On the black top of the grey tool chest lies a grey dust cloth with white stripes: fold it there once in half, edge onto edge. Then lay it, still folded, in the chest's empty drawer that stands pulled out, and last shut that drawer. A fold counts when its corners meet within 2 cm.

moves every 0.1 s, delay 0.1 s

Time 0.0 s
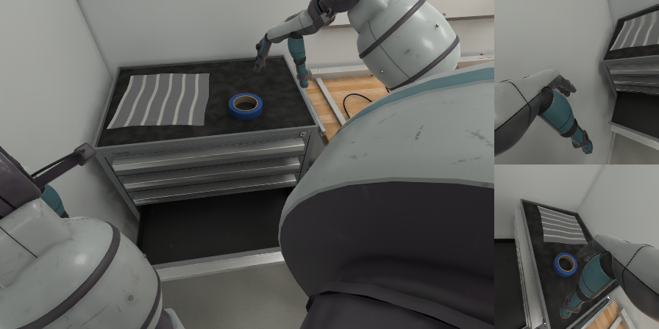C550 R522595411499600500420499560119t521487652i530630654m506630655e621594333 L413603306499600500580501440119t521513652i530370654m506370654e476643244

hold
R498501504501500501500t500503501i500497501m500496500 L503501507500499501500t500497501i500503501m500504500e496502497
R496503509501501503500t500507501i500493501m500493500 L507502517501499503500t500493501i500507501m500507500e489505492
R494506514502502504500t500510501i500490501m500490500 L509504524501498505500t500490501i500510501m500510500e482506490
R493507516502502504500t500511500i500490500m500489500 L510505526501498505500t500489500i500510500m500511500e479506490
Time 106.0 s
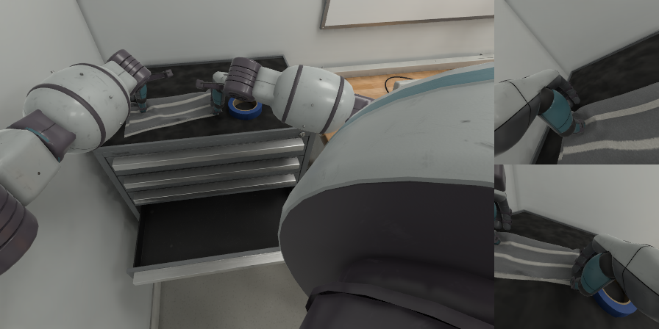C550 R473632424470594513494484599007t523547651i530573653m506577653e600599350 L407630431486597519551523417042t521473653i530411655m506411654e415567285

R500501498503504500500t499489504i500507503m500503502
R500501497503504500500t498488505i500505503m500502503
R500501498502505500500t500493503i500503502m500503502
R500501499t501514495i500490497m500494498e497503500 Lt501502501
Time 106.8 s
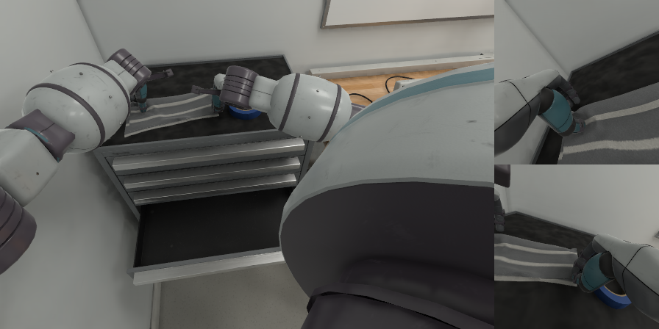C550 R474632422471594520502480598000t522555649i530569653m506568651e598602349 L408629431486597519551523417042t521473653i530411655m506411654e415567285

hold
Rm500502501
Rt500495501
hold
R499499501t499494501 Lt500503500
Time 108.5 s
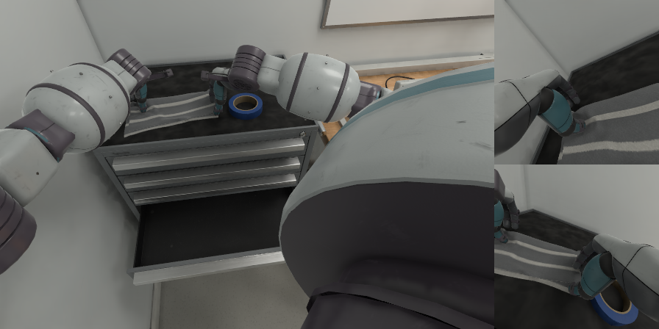C550 R473630425470595505484490598035t521530653i530586654m506586654e602593353 L408629431486597519551523417042t521473653i530411655m506411654e415567285

R500508500e501500499
R500509500
R500508501
hold
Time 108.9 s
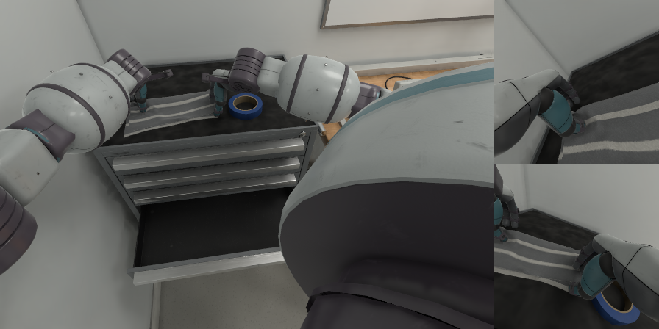C550 R473632425469595505484489598035t521531653i530586654m506586654e602593353 L408630431486597519551524418042t522474653i530411655m506411654e415567285

Rt500499500 Lt500503501
Rt500498500
hold
Rt500500501i500499500m500499500
R499507501t500502500
Rt500511498i500493499m500497499 Lt500504501
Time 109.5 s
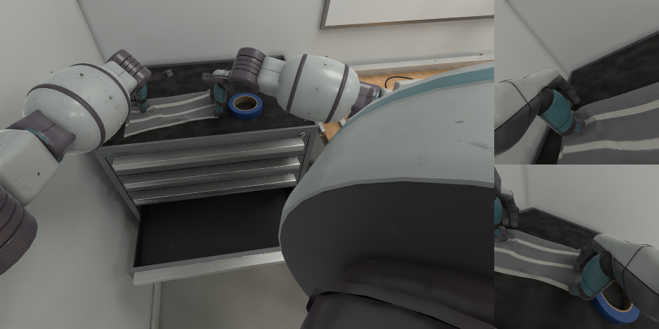C550 R473632425470595504484490598034t522531653i530586654m506586654e602592353 L408630431486597519551524418041t522473653i530411655m506411654e415567285

R499507501502501500500t502522494i500486497m500493498
R500507501t503532489i500480494m500489496
R500505500502500501500t503529489i500481494m500488497
R500504499502500501500t501516494 Lt500504501
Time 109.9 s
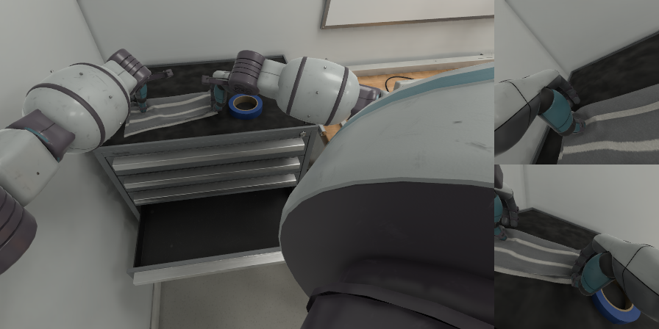C550 R473633425470595506484488598000t524556646i530570651m506577651e602593352 L408629431486597519551523417042t521473653i530411655m506411654e415567285

R500503499t501509497i499491497m500495500
R500502499501500500500t501505499i499492498
Rt500501501i499495499m500499502 Lt500504500
R500503500t500496502i500498500m500501502
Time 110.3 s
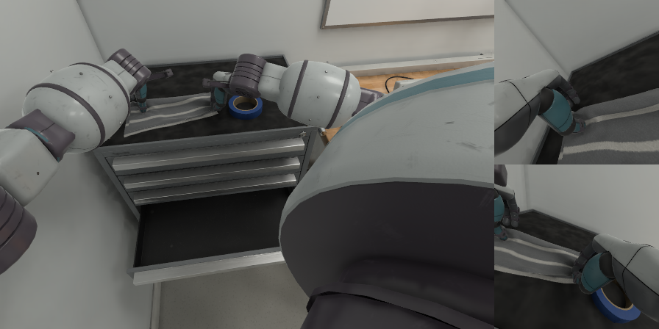C550 R473633424469595509484486598000t523557647i530571652m506571651e603594351 L408629431486597519551523417042t521473654i530411655m506411654e415567285

Rt500494503i500499500m500502502
Rt499493503i500500501m500502502
Rt499493503i500502501m500503502
Rt499494502
